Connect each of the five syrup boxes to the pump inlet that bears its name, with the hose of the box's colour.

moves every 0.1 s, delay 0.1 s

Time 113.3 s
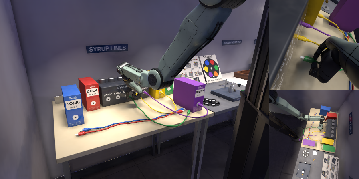C518 R489612529472596509595525520000t521543628i526565631m508555575r486552566e525547442

R498503504502498498500
R496505507504496496500
R496504508505496495500t502511495i501489494r500500501
R497502507504496496500t502510495i501490494
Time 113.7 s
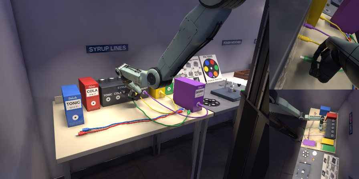C518 R488613531476596511595521525000t521543628i526565631m508555575r486552566e524546442

R498501503t502510496
hold
R500499500501500500500
hold
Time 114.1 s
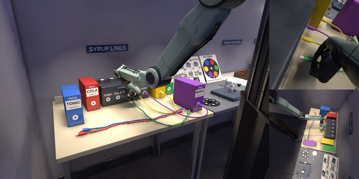C518 R488614532478597513594518528000t521543628i525565631m508555575r486552567e522545443

R499500500
R498500503500499500500
R498499506
R498498505
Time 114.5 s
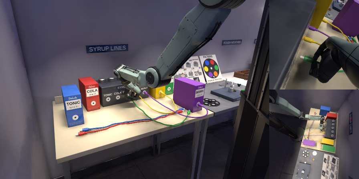C518 R487614533478597514594517529000t521543628i525565631m508555575r486552567e522545443

R498499504
R498499503
R498499503
hold
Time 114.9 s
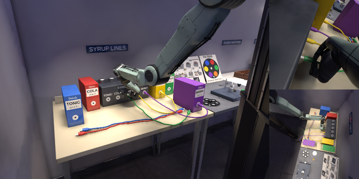C518 R486613535478597513594517529000t521543628i525565631m508555575r486552567e521543445

R499499502
hold
Rt503511495i502489494
R499500501501500500500t503514493i502486492
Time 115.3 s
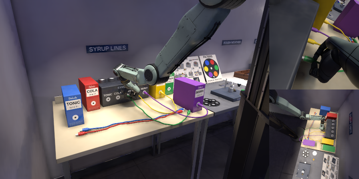C518 R486613536478597514594517529000t521543628i525565631m508555575r486552567e520542445

R499499502507501502500t503516492i502485490
R498498503511501503500t503517491i502483489
R498498503508501502500t504519490i502481488
R497497504t504520489i503480487
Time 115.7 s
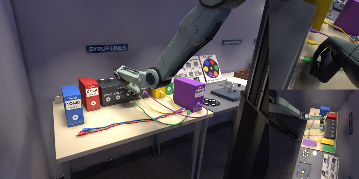C518 R486613537476594523594517529000t520543628i525565631m508555575r486552567e522546442

R497498505
R497498507
R496498508
R496497508
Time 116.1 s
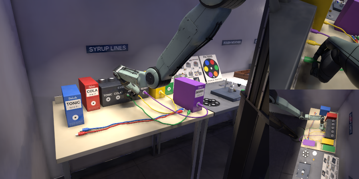C518 R485613538476594524594517529000t519544628i525565631m508555575r486552567e522545442

R496497507
R497497505
R499497502
R500498499
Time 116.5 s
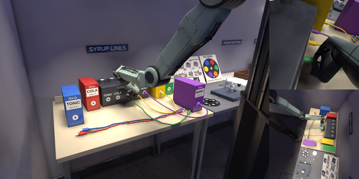C518 R485613539476594524594517529000t519544628i525565631m508555575r486552567e521544443

R501499498
R501499497
hold
hold
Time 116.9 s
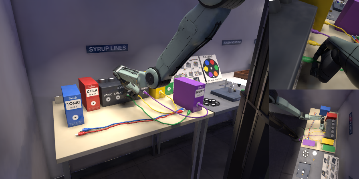C518 R485612538475594525594517529000t520544628i525565631m508555575r486552567e522545442

hold
Rt505518490i504483488m500499502r500499501
R502499497t504507497i502495495m500499506r500498505
Rt503495500i499509499m500499508r500499506
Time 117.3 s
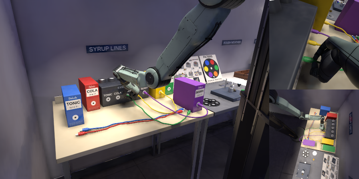C518 R485612538476594525594517529000t520544628i525565631m508554576r487551568e522545442

Rt502490502i498514500m500499511r500497509
Rt501488502i497514500m500499509r500498508
Rt500493500i499508500
Rt500498499i500502500
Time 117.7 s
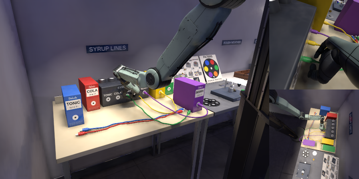C518 R485612537475594525594517529014t522533630i523580630m508552589r487548578e522546441

Rt500501499i500499500
R500500500
hold
R501494498
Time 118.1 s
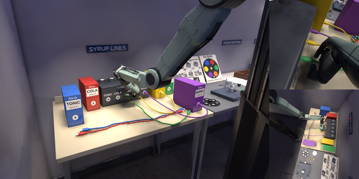C518 R485612538476594525594517529014t522533629i523580630m508552590r487548580e522546441

R503485495
R508477491500496498500
R513472486499489494500
R517472481498484492500
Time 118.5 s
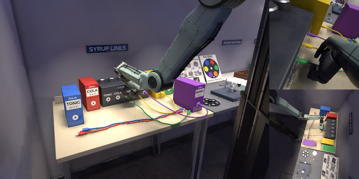C518 R488605534477594523593515534014t522533629i523580630m508552590r487548580e524549438

R522476478497479490500
R526481476496476488500
R527485475496475487500
R526488476497475487500
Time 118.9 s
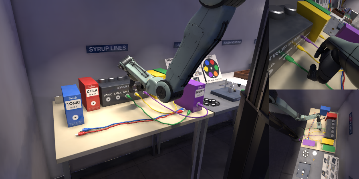C518 R498594524486598513579503562014t522533629i523580630m508552590r487548580e533557428

R525489478497475487500
R525488479496475487500
R526488480496475487500
R526489480497475487500
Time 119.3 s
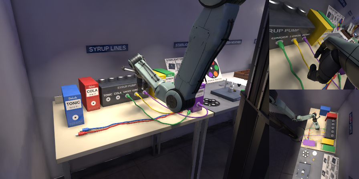C518 R511589514502600505549494587014t522533629i523580630m508552590r487548580e542563416

R526489478497476488500
R527489476496476488500
R528489475496475487500
R530489475497476487500
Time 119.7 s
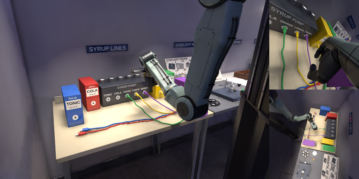C518 R524584504520598505511493599014t522533629i523580630m508552590r487548580e551566405

R530488474497478489500
R528488475497481490500
R522491480497486492500
R515495487498491495500
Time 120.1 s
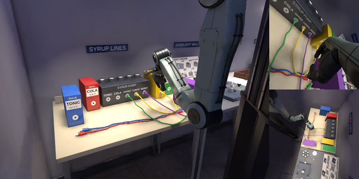C518 R537578493533594510478497597014t522533629i523580630m508552590r487548580e559567392

R508498494
hold
hold
hold
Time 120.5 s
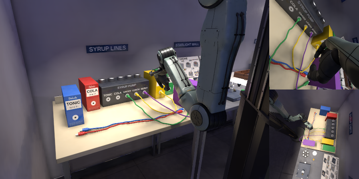C518 R540577490535593511472499596014t522533629i523580630m508552590r487548580e560567389

B500500501
B500500505
B500500513
B500500522
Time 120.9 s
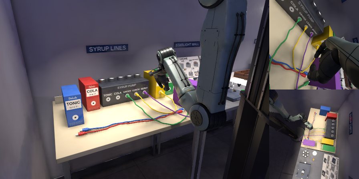C518 R539577490535593511472499596014t522533629i523580630m508552590r487548580e560567389

R499500499 B500500530
B500500537
B500500543
R500500500500499500500 B500500549
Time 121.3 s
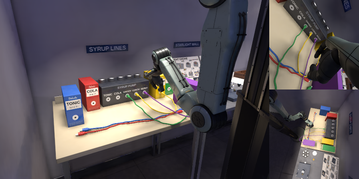C518 R528577485534593514462499593014t522533629i523580630m508552590r487548580e560567387

B500500554
B500500559
B500500562
R499499499 B500500564
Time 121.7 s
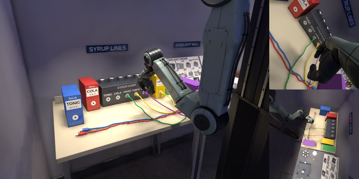C518 R512577475531593520446500584014t522533629i523580630m508552590r487548580e560567384

B500500565
R500500500 B500500564
B500500563
B500500561
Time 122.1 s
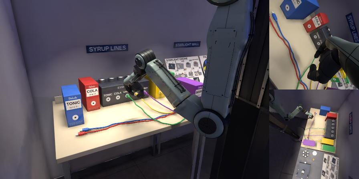C518 R495577460526593526430499572014t522533629i523580630m508552590r487548580e561567380

B500500557
B500500552
B500500548
B500500541
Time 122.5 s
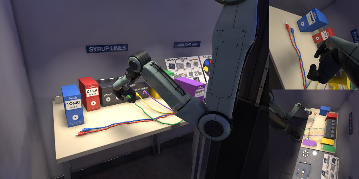C518 R484577444521593530419499559014t522533629i523580630m508552590r487548580e562567377

B500500534
R500500501 B500500526
B500500518
B500500510
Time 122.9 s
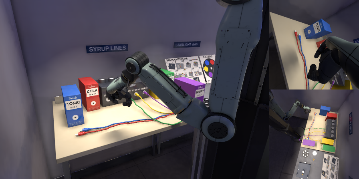C518 R479577435518593532414499550014t522533629i523580630m508552590r487548580e563567375

R501500501 B499500503
B494500500
B486500499
R501499501500501500500 B479500500
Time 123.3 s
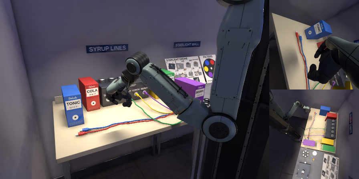C518 R480577435518593532413500549014t522533629i523580630m508552590r487548580e566567377

B472500500
B465500500
R501500500 B459500499
B455500500
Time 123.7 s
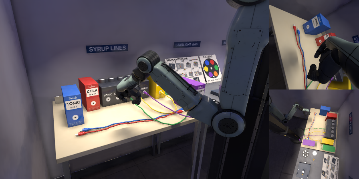C518 R491577442518593532414500550014t522533629i523580630m508552590r487548580e574567382

B450500500
B445500500
B442500499
B440500500
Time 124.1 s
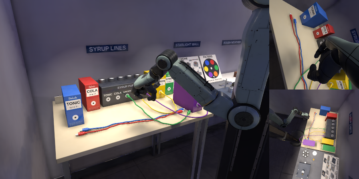C518 R512577453518593532414500550014t522533629i523580630m508552590r487548580e594567393

B439500500
B438500500
B438500500
B440500500
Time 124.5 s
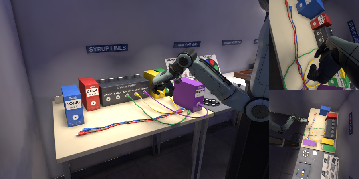C518 R536577467518593532414500550014t522533629i523580630m508552590r487548580e618567406

B443500499
B445500499
B449500500
B454500500
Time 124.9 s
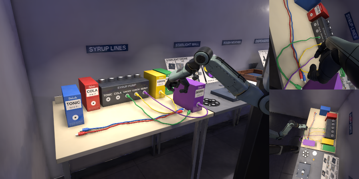C518 R558577480518593532414500550014t522533629i523580630m508552590r487548580e640567419

B459500500
B465500500
B472500500
B479500500
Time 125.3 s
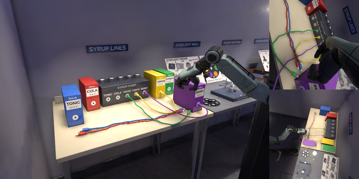C518 R574577488518593532414499550014t522533629i523580630m508552590r487548580e657567428

B486500500
B493500500
hold
hold
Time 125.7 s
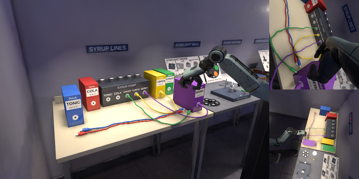C518 R578577491518593532414499550014t522533629i523580630m508552590r487548580e663567431

hold
hold
hold
R500501500
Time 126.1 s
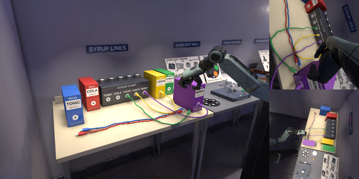C518 R578577490518593532414500550014t522533629i523580630m508552590r487548580e663567431

R500505500e500505500
R500512500e500512500
R500518500e500518500
R500523500e502520499
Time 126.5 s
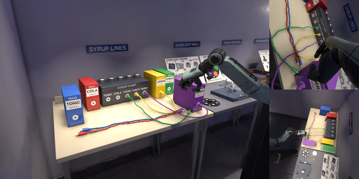C518 R578581490518593532414500550014t522533629i523580630m508552590r487548580e663570431

R500525500e503520499
R500522500e501520499
R500521500e501520500
R500520500e500520500
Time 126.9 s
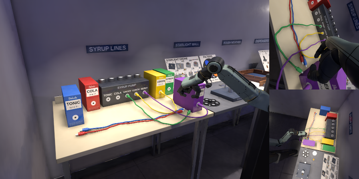C518 R578592491518593532414500550014t522533629i523580630m508552590r487548580e663579431

R500518500e500520500
R500518500e500520500
R500519500e500520500
R500519499e500520500
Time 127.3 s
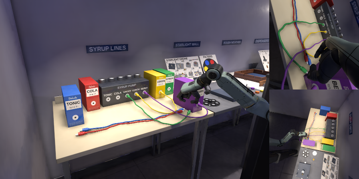C518 R578600491518593532414499550014t522533629i523580630m508552590r487548580e663588431

R500517500e499520500
R500513500e497520502
R500507500e497512501
R500501500
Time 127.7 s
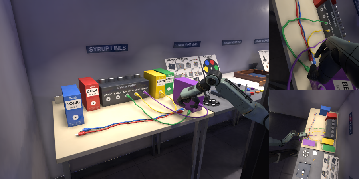C518 R578607490518593532414500550014t522533629i523580630m508552590r487548580e663596431

hold
hold
hold
R503507503t500502500i500497500
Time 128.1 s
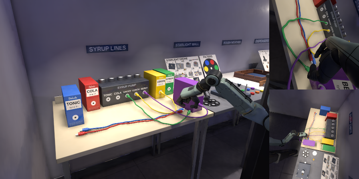C518 R578607490518593532414500550014t522533629i523580630m508552590r487548580e662597431

R505514507t500500499i500499500
R507519510500499500500t501505498i501495498m500500498r500500499
R508522510t500501500i500499500m499500500r500500501
R506524508500499500500t500503501i500498501m500500501
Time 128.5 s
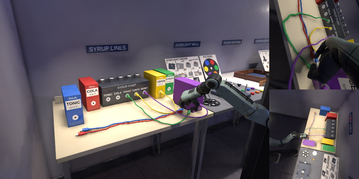C518 R580614494518593532413500550009t523536628i524576629m508552589r487548579e665597430

R504524505t500505498i501494498m500500499r500500499
R501521503501499500500t500499500i500499500m500501500r500500499
R500516501t500499500i500499500
R500509500t500498502i500502502m500500501r500500501
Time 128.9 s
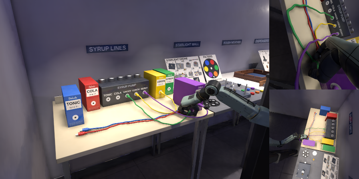C518 R581623496518593533413500549006t522538627i524573629m508553589r487548579e670597427

Rt500499501
Rt500502500i500499501m500500499r500500499
Rt500505499i500497500m500500496r500500496
Rt501506498i501495499
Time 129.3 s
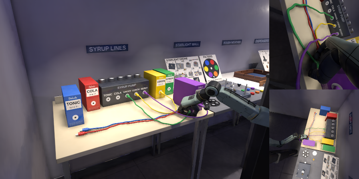C518 R581623496517593533413499549005t522538628i524572629m508553588r487548579e670597427

Rt502511496i502490497m500500496r500500496
Rt502516492i503485493m500500496r500500497
R502504499t502515493i503486494m500500496r500500497
Rt501515493i502485494m500500496r500501497
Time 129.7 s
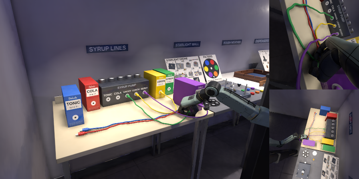C518 R581624496517593533413499549000t524545626i527568627m508553583r487548574e670597427

Rm500500496r500501497
Rt502516492m500500496r500501497
R501504501i501485493r500501497
Rm500501498
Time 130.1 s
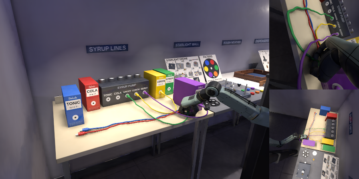C518 R581624496517593533412499548000t521545626i525567628m508553578r487550570e671597427

hold
Rt504517492i503484492m500501499r500502499
hold
hold
